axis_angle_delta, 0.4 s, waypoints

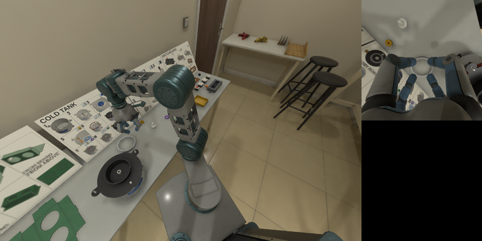R 489 203 146, -1 0 -100, -66 75 1, 44, tips 0 -31 157, 32 0 158, 0 32 158, -33 0 158. Base. Camera 9 130 679, 58 -28 -77, -43 -90 0

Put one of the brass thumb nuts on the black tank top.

position: 10.2 -4.5 -4.2; rotation: 0.01 -0.02 1.00 29.1; gripper: 4.2; thumb: 0.0 0.1 0.0; index: -0.2 0.0 -0.1; middle: 0.0 -0.2 0.0; ring: 0.2 0.0 0.0
base: 0.0 0.0 0.0
